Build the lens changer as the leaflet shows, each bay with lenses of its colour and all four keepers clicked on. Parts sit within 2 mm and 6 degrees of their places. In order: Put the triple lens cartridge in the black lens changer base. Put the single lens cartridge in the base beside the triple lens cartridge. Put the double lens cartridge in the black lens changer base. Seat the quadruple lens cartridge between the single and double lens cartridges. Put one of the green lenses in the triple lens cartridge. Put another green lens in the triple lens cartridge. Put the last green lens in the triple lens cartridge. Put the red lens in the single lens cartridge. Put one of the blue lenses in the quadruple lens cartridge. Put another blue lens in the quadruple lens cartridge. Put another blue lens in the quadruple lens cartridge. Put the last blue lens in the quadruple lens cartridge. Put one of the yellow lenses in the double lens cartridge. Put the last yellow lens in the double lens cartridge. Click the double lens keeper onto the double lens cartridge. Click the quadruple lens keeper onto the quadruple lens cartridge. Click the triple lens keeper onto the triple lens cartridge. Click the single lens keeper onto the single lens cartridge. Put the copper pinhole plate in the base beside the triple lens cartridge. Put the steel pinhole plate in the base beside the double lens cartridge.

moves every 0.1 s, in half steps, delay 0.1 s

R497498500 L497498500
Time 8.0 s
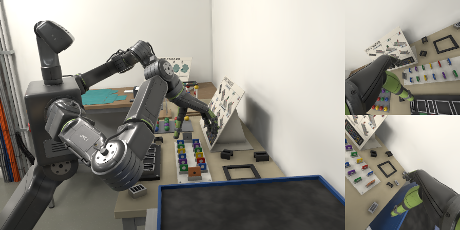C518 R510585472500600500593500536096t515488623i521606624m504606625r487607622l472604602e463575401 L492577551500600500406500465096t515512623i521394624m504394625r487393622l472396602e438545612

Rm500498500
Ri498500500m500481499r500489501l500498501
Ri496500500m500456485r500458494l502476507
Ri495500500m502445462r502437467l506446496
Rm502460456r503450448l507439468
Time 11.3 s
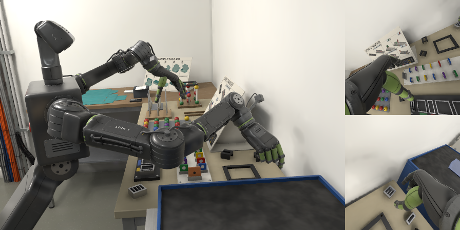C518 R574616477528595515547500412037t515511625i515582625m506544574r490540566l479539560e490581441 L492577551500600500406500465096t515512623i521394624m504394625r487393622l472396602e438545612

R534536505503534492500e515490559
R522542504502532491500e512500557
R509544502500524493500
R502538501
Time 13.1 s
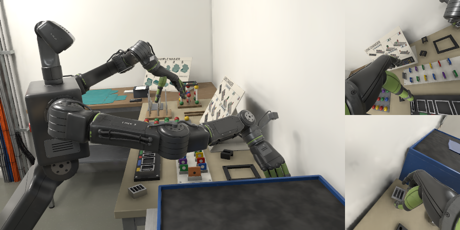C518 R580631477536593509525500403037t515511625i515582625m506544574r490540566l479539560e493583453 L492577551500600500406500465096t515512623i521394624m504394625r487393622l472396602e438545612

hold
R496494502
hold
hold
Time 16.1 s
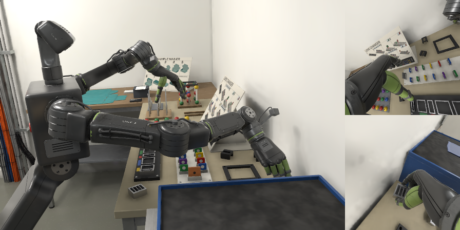C518 R581622477536593509525500403023t515520624i516573625m507544569r490540562l479540556e493579453 L492577551500600500406500465096t515512623i521394624m504394625r487393622l472396602e438545612

R484402505m500500497r500500497l500500498
R452430511m500500497r500500497l500500498e495462466
R418460515e492472448
R401482518m500500497r500501498l500501498e487478445
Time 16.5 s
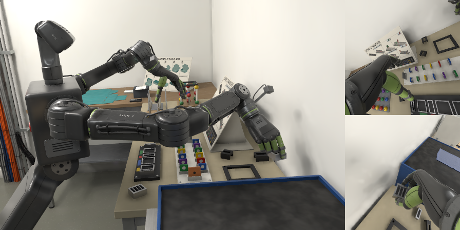C518 R574608479536593509525500403023t515520625i516573625m507544566r491540559l479540553e493572449 L492577551500600500406500465096t515512623i521394624m504394625r487393622l472396602e438545612

R397494520502500501500e488474453
R396500521e488464463 Le500502500
R396500521m500501499r499501499l500501499e489460474
R396500521e491458483
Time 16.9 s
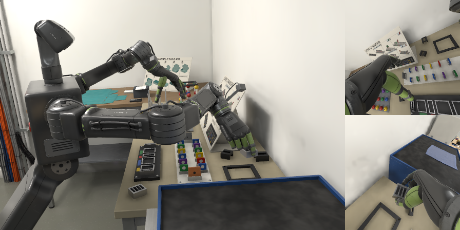C518 R549607483537593509525500403023t515520625i516573625m507544563r490541557l479541552e490564436 L492577551500600500406500465096t515512623i521394624m504394625r487393622l472396602e438545612

R400498522e491456488
R418498515r500501499e494462498
R437500513e496470502
R467500507
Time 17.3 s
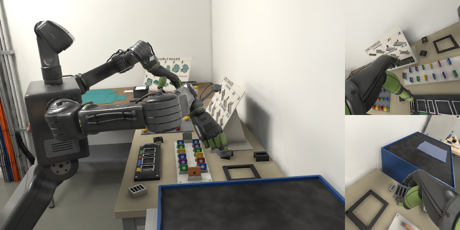C518 R531607486537593509525500403024t515520625i516573625m507545563r490542556l478542551e488555434 L492577551500600500406500465096t515512623i521394624m504394625r487393622l472396602e438545612

R488498503
hold
hold
hold
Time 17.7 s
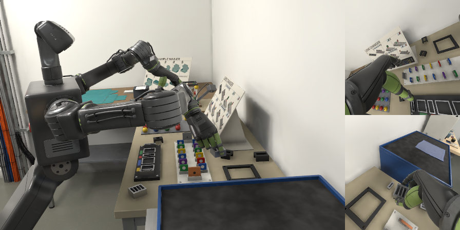C518 R530607486536593509525500403024t515520625i516573625m507545563r490542556l478542551e488555434 L492577551500600500406500465096t515512623i521394624m504394625r487393622l472396602e438545612

hold
R498498503
hold
R498498503t503522495
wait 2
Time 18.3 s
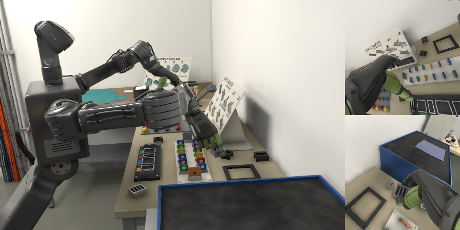C518 R530607487536593509525500403024t515520625i516573625m507545563r490542556l478542551e488555434 L492577551500600500406500465096t515512623i521394624m504394625r487393622l472396602e438545612

hold
B497502505
B487506518
B475511536
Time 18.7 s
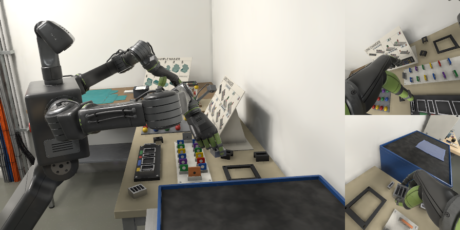C518 R529608488535593510526500403024t515520625i516573625m507545563r490542556l478542551e487555437 L491577552499600501407500464096t515512623i521394624m504394625r487393622l472396602e433545613

B464515551
B459518558
B459518557
B465515549
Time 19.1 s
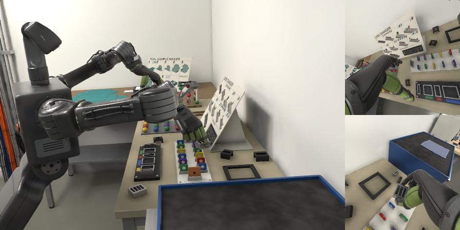C518 R515607508534593514539500408024t515520625i516573625m507545563r490542556l478542551e482555450 L468577567500600500412500452096t515512623i521394624m504394625r487393622l472396602e406545619

B475511536
B489505517
hold
hold
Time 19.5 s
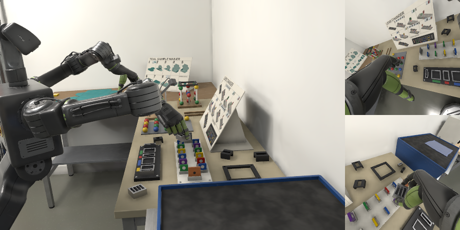C518 R502606523533593518549500413024t515520625i516573625m507545563r490542556l478542551e476555462 L449577576500600500418500442096t515512623i521394624m504394625r487393622l472396602e382545620

hold
hold
hold
hold
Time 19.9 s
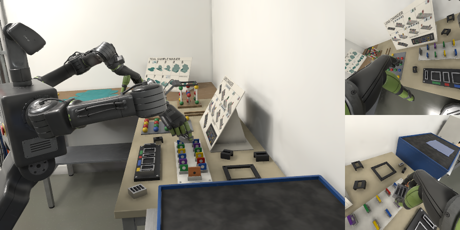C518 R504607523532593518549500413024t515520625i516573625m507545563r490542556l478542551e476555462 L451577575499600500418500443096t515512623i521394624m504394625r487393622l472396602e383545621

hold
hold
hold
R482500514500488500500e498488509 L487498517500498500500
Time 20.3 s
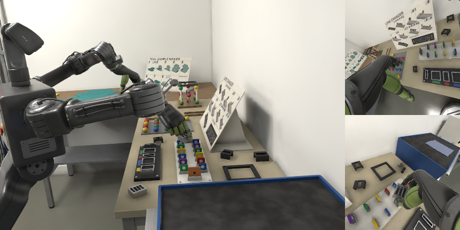C518 R503607522532593518549500413024t515520625i516573625m507545563r490542556l478542551e476555462 L451577575500600500418500443096t515512623i521394624m504394625r487393622l472396602e383545621

R465504529500476500500e497478513 L472500539500496500500
R456506542500470500500e496470522 L458502561500492500500
R451508548500466500500e496474525 L451502578500490500500
R449508547500464500500 L447502586500490500500
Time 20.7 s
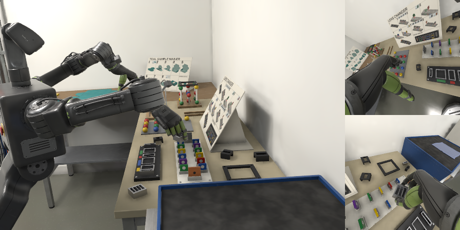C518 R496609530528593523564500423024t515520625i516573625m507545563r490542556l478542551e476549466 L445578586499600500421500439096t515512623i521394624m504394625r487393622l472396602e372547628

R450508545500462500500 L449504587500490500500
R453510545500462500500 L448504584500490500500
R452510546500464500500 L448502584500488500500
R452510546501464498500 L448502584500488500500e422514523
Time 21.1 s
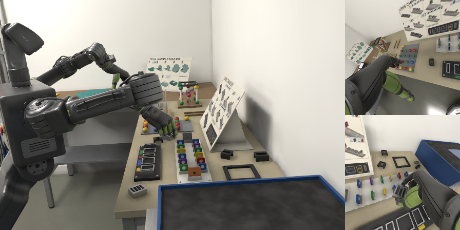C518 R487611539522593529581500442024t515520625i516573625m507545563r490542556l478542551e476549469 L435579603500600500425500434096t515512623i521394624m504394625r487393622l472396602e359551635

R452510546503462500500 L447504586500490500500
R450510545502462501500 L447504586500490500500
R450510545500464500500 L448502584500488500500
R453512545500464500500 L450502585502488501500
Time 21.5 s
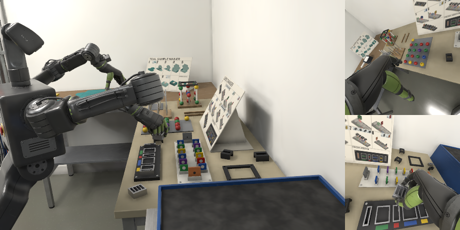C518 R476614550513593535594500467024t515520625i516573625m507545563r490542556l478542551e476550475 L424580622500600500431500428096t515512623i521394624m504394625r487393622l472396602e342555639

R456516544500464500500 L450504585502490501500
R462528536500464500500e501508518 L448504584501490498500
R472540527500466500500 L448502584501488498500e439508494
R485542513502480501500 L450502582500488500500
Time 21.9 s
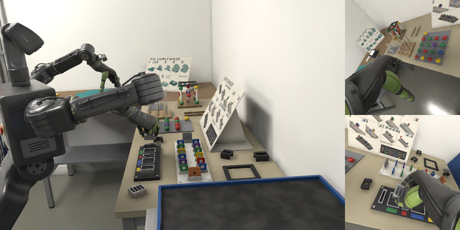C518 R466619560503593536600500494024t515520625i516573625m507545563r490542556l478542551e476552481 L413581642500600500437500422096t515512623i521394624m504394625r487393622l472396602e326559640

R494538501502494501500 L452502579500490500500
R501528496 L457502570502490501500
R501516496 L462500559503492500500
R501506496 L473500542503494500500
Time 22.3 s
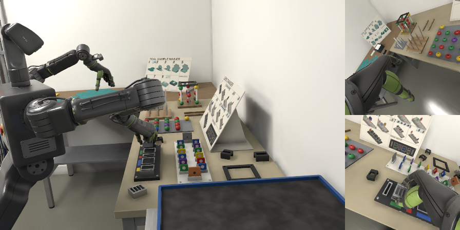C518 R464628562499593537600500503024t515520625i516573625m507545563r490542556l478542551e477557482 L402582662500600500445500417096t515512623i521394624m504394625r487393622l472396602e315562638

R500500497 L485500523500496500500
L493498510500498500500
hold
R500498497
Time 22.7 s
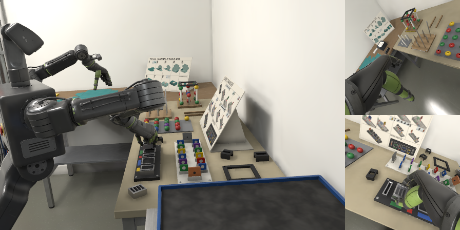C518 R464629562499593537600500503024t515520625i516573625m507545563r490542556l478542551e477557482 L399582667500600500447500416096t515512623i521394624m504394625r487393622l472396602e313562638

hold
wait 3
R502498494 L499494494
hold
L499494494
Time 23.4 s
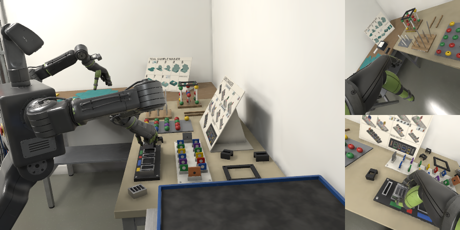C518 R464629561499593537600500503024t515520625i516573625m507545563r490542556l478542551e477558482 L399582667500600500447500415096t515512623i521394624m504394625r487393622l472396602e313562638

hold
hold
L500498497
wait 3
Rt503522494
hold
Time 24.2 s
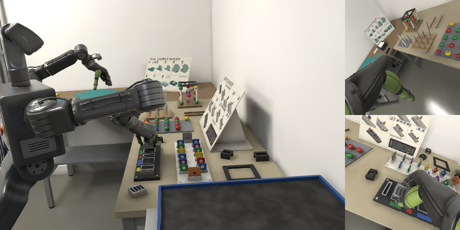C518 R464629561499593537600500503024t516520625i516573625m507545563r490542556l478542551e477558482 L399582667500600500447500415096t515512623i521394624m504394625r487393622l472396602e314562638

R502500497
R505502494
R505508494
R501514496
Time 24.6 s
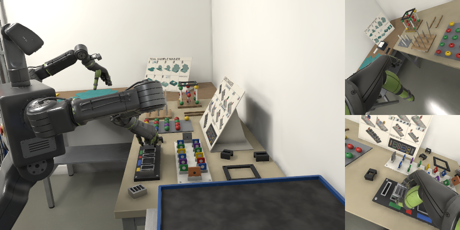C518 R465630561499593537600500503024t516520624i516573625m507545563r490542556l478542551e477558481 L399582667500600500447500415096t515512623i521394624m504394625r487393622l472396602e314562638

R500516497
R498514499
R498512499
R500510497
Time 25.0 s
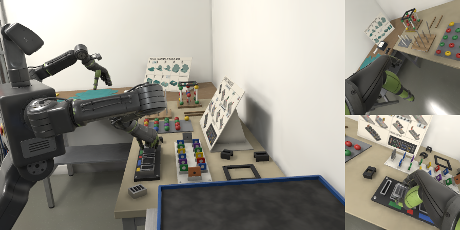C518 R465633561499593537600500503024t516520624i516573625m507545563r490542556l478542551e477561482 L399582667500600500447500415096t515512623i521394624m504394625r487393622l472396602e314562638

R500506497
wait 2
R500502497t501514497i501486497
Rt500503500i500497500
Rt500499500i500502500
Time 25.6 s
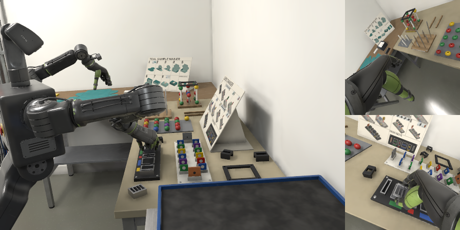C518 R465634561499593537600500503024t516520624i516573625m507545563r490542556l478542551e477561482 L398582667500600500447500415096t515512623i521394624m504394625r487393622l472396602e314562638

Rt500497500i500504500
R500502497t500494500i500507500m500500501r500500501l500500501
Rt499492500i499509500m500499505r500500503l500499501
Rt499492500i499508500m500498507r500499503l501498505
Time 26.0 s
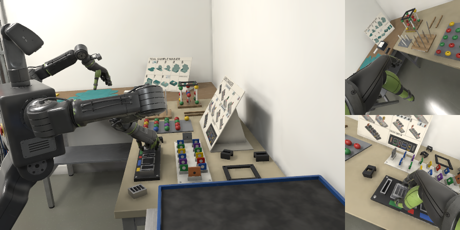C518 R465635561499593537600500503032t516515624i516579625m507545564r490542557l478542551e477561482 L399582667500600500447500415096t515512623i521394624m504394625r487393622l472396602e314562638

R500494497t499497500i499502500m500499507r500498507l500499503
R500474497m500500506l500499502
R501450496500504500500t500502500i500498500r500500504l501498503
R511430486496518499500r500500502
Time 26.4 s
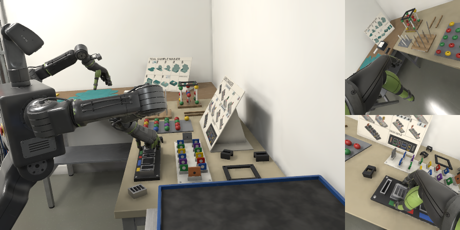C518 R465631561499593537600500502038t515510624i515583625m507543572r490540564l478540555e477558481 L399582667500600500447500415096t515512623i521394624m504394625r487393622l472396602e314562638

R523426473493530500500t500501500m500500501r500500502
R541450453492534501500l500500501e497462475
R560480435492536501500
R570494425492536501500l500501501
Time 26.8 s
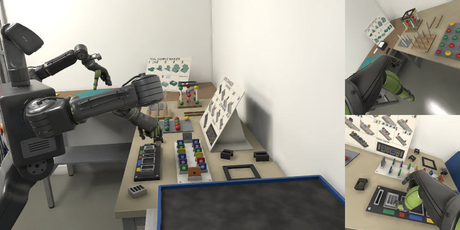C518 R470619555505595532599500484037t515511624i515582625m507543574r490540566l479538558e476552479 L398582667500600500447500415096t515512623i521394624m504394625r487393622l472396602e313562638

R570498425492536504500
R570498425492536504500l500501501
R567498425492534504500
R566498427492534504500l500500501
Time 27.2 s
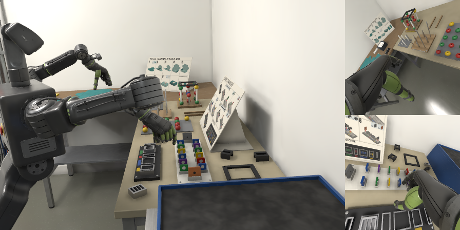C518 R486619539511596524590500457036t515511624i515582625m507543574r490540566l479539559e476552467 L399582667500600500447500416096t515512623i521394624m504394625r487393622l472396602e313562638

R569498427492536504500
R569498427493536502500e495498471
R570498425494536505500
R569498427494536505500
